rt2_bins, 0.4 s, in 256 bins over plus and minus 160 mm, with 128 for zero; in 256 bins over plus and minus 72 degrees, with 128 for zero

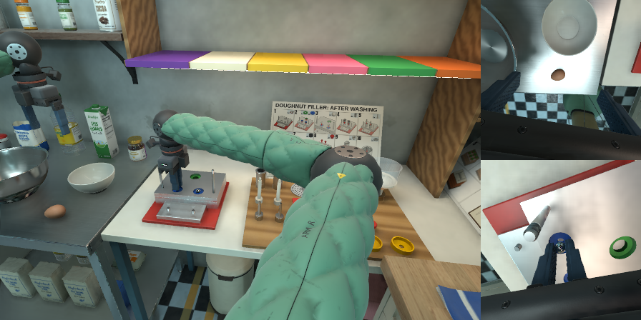R 783 125 75, 0 0 -100, 99 10 0, 15. L 674 458 270, 0 0 -100, 0 -100 0, 110. Base. Camera 202 -290 551, 83 28 -49, 32 -95 1

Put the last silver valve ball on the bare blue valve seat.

0 128 128 123 128 128 128 187 128 128 128 128 128 128 0 128 128 128
